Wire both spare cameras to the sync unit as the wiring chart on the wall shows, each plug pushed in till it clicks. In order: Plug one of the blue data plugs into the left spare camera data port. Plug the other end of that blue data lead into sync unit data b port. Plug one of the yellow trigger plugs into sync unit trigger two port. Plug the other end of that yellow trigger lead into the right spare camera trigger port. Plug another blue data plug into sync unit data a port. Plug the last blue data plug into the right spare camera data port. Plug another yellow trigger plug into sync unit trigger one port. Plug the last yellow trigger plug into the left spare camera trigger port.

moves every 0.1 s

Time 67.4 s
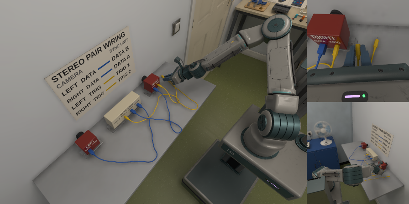C553 R511692441431562538548499588012e621602418

R508474456500504500500e495462470
R499479453500504499500e486471474
R491484451500504499500e478477477
R483489451500503500500e468482479
R478494452500503500500e461485479
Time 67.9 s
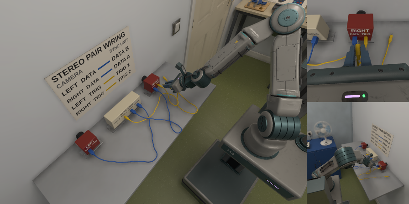C553 R509681416434562543554499584012e612587405

R474497453e458492483
R472499454499502499500e457500487
R470502456499502500500e455506490
R468505458500502500500e453511491
R467506459e453515491
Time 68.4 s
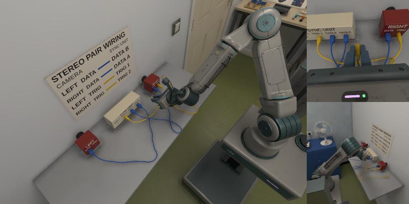C553 R492682392436562545558500582012e587587398

R465507460500501500500e453517490
R464509462e453520488
R463511462500501500500e454523486
R463512464e456525484
R463513467e459525482
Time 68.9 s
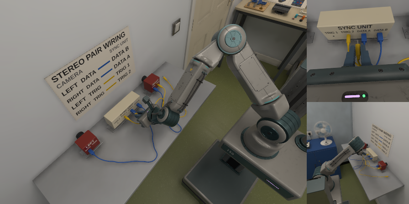C553 R474686374437563547559499581012e562599392

R465514473e465524483
R470514478e471523485
R478511485e479519489
R484509492
R490507497
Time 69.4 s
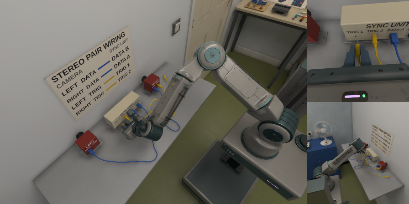C553 R457694362437563547559499581012e547610385

R494505500499501501500
R497502500
R499500500500500500500
hold
hold
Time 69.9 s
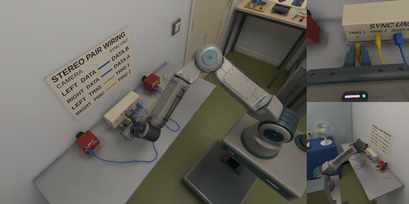C553 R455695362437562547560500580012e546611385

hold
hold
hold
R497500502500501500500
R495500504500502500500
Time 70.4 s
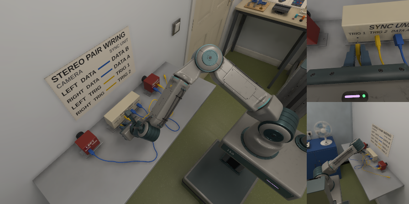C553 R454695363438562547560500580012e546611385

R494501504
R495500503
R495500504
R494500504
R492500506
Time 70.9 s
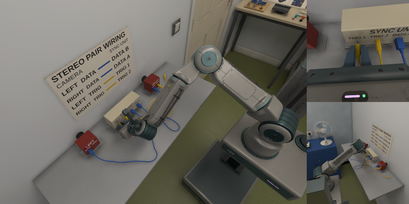C553 R452696365439563548561499579012e545612385

R489500507e498506503
R489500507
R488500508
R491500506
hold
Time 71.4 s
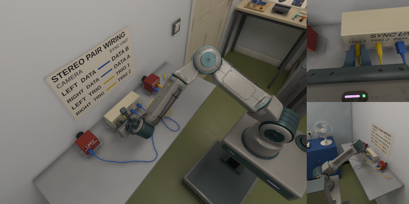C553 R450696366439564547561499579012e545614385

R495499504
R497499502
R499500501501500502500
R501500499
R502500499
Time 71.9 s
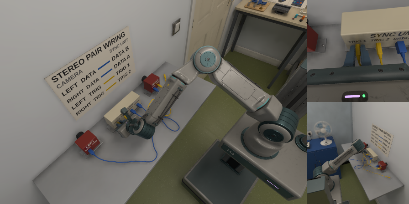C553 R450696366438562548561500579012e545613385

hold
R501499499
hold
R501499499500500500512
hold
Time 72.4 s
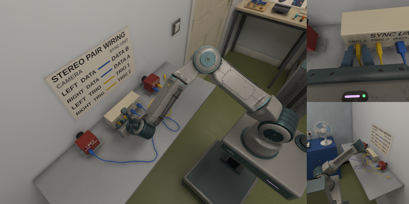C553 R450696366438562548561500579024e545613385

hold
hold
R501498501
R506487502500502500500e505493501
R512475505501504500500e511484501
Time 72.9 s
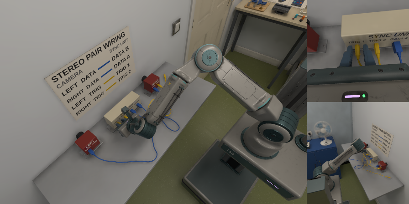C553 R452692366439562549562499578024e546611385

R522470515501506501500e521475505
R531471525501506501500e529471510
R537477534501506501500e534472514
R538484538501506501509e536475515
R538491541501505500500e536478515
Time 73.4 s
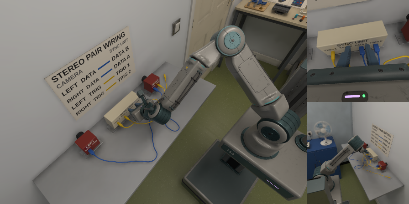C553 R470679382443560557570499571033e562597390

R537495542501505500500e536481514
R537498543501505500500e535484513
R536501543501504500500e535487513
R536503543501504501500e533490513
R535505544500505501500e532492512
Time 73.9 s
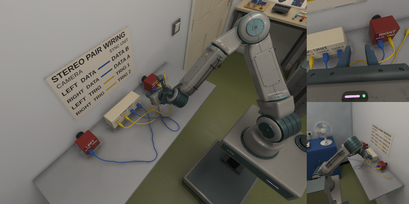C553 R491679404447558562576499565033e581589397

R534506544500504500500e530495512
R533508545501504500500e529498513
R532511545501505501500e526502514
R530513545501505501500e524505515
R528515546501505500500e522509517
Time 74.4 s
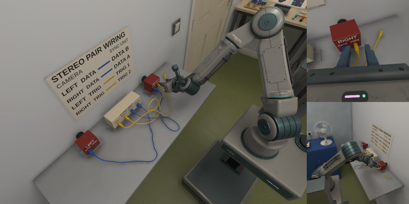C553 R510685429452557567581499558033e597589404

R525517546501505501500e518513519
R518519542501506501500e511518520
R511520535501506501500e504520520
R504518524501505501500e498518515
R499513514501503500500e494514510
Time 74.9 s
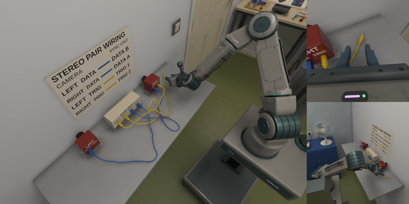C553 R517695447458555572586500551033e602598413

R497507506
hold
hold
R500499499
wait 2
R497502507500502500500
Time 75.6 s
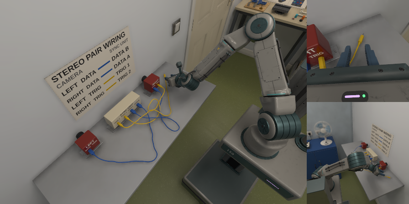C553 R517696448459555572587499550033e601600415

R494505514499503500500
R491508519499503500500
R491509521499503500500
R491512520499503500500e492516509
R491513519499503499500e492518509
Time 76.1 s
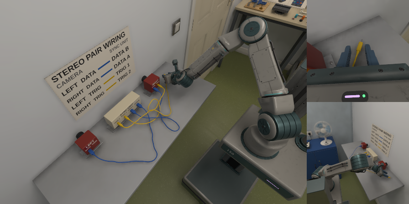C553 R513700458463556574589500545033e597606418

R494514515500503499500
R496512509500502500500
R498508504
R500505502
R500503500
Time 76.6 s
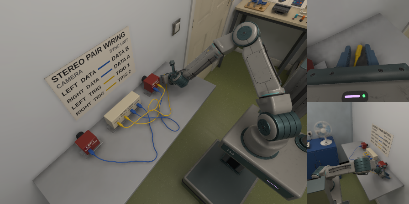C553 R511706463465557574591500542033e594612421

R500501500
hold
R501499500500500500467
hold
hold
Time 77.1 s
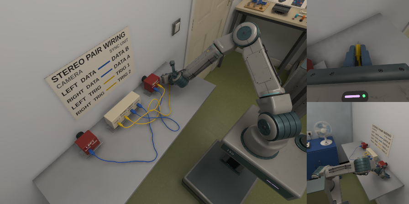C553 R511706463465557574591500542012e594612421

hold
hold
hold
R506492495
R512482489
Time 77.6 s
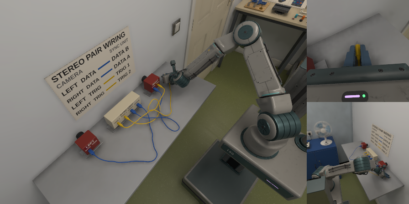C553 R512704461465557575591500542012e595610420

R516472479500499500500e516472487
R518467471e518466481
R515466464500499500500e514464475
R510468459500498500500e509465472
R504471455500497499500e503469471
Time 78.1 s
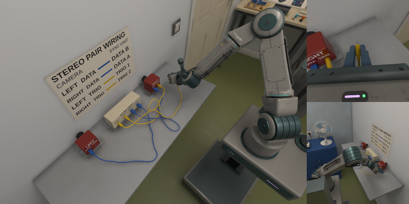C553 R519686443463557574589500545012e602592409

R499475453500497499500e498473472
R493480451500498500500e492479474
R488483450500498500500e488484476
R484486450500497500500e484489480
R482489451500496500500e480493483
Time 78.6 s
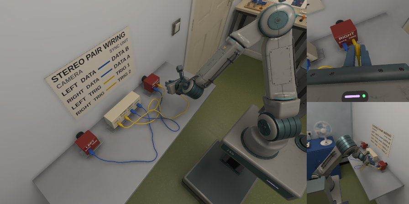C553 R513676416459557572587500550012e597582395

R479493452499497500500e476497486
R477495452499497500500e473502488
R475496452500497500500e470506490
R474498453500496500500e467509490
R472500454500496500500e465511489
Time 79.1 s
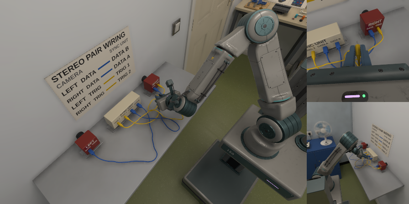C553 R499674390455557569583500555012e582583389

R470502455500496500500e464513488
R469503456500496500500e463516487
R469504457500496500500e463518486
R468506457500496500500e463519484
R466507458500496500500e464521482
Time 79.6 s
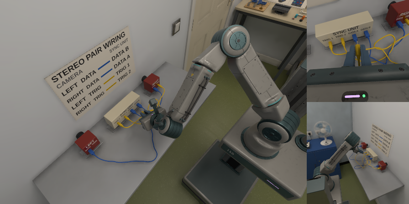C553 R480677367450557565579499561012e561592382

R465508460500496500500e466522481
R464509461500495501500e468523479
R463511462500495501500e470524478
R462512463499495500500e471525477
R461514466500494500500e473526478
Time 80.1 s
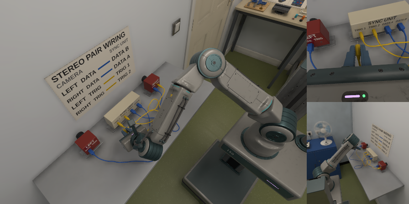C553 R459683347445557561574499567012e543605371

R460515468500494501500e475527477
R462515473500494501500e479527479
R465515478500494501500e483525482
R468514484499494501500e486523486
R472513488499495500500e489519488
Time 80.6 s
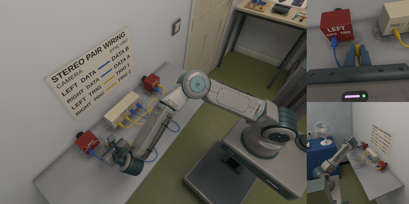C553 R440691335439557555567499574012e532619360

R477511492500496500500e492516491
R482509496500496501500e494513495
R488506499
R493503500
R497501500500499500500
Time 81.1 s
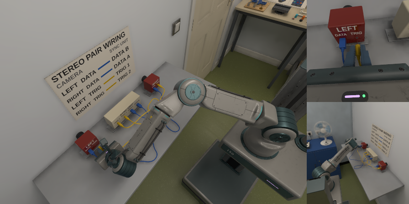C553 R432695334437557553564500577012e528626357

hold
hold
R500500500
hold
R497500502
R495500504
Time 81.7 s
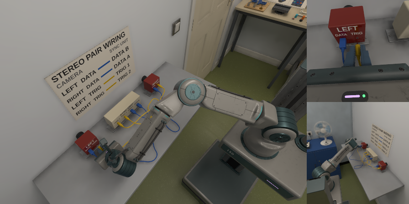C553 R432695334436557552563499578012e528626357

R495500504
R495500504
R495500504
R494500505
R492500506
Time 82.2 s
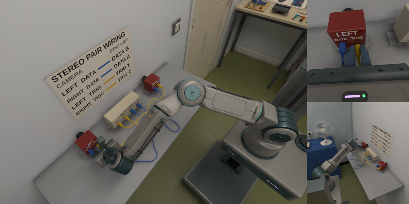C553 R429695336437557552563499577012e528627357

R490500508
R490500508
R489500508e498507503
R489500509
hold
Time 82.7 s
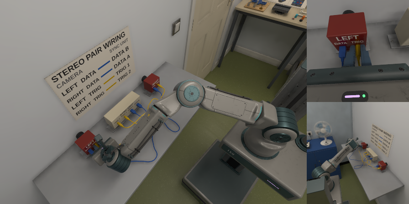C553 R427695338437558552563499578012e528628358

R495499504
R498499503
R500499501
R502499500
R502499499
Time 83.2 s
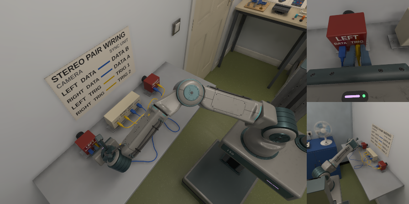C553 R427695338436557552563500578012e528628358

hold
hold
R502499499500501500512
hold
hold
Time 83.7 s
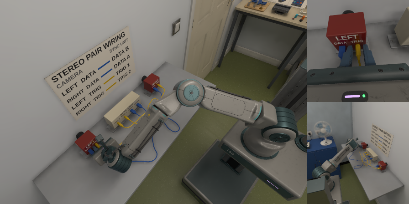C553 R427695338437557552563500577024e528628358

hold
R502494498
R507483496
R516473494e509479505
R527469492e513472508
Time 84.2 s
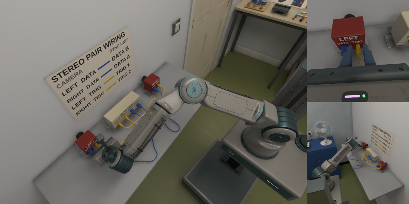C553 R431689335436557552563500577024e530622358

R536471488500500500520e515469506
R542477485e515470504
R545484484e515474502
R545488483e513477499
R543492482e511482497
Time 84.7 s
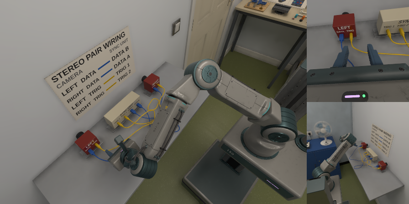C553 R451678328436557552563500578044e538607360

R538495482e508486494
R530498484e505491493
R520498488e503494494
R512499493e501497496
hold
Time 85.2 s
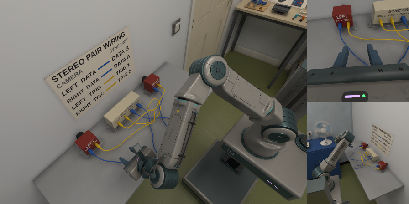C553 R467675319436557552563500577044e541602358

hold
hold
hold
hold
hold
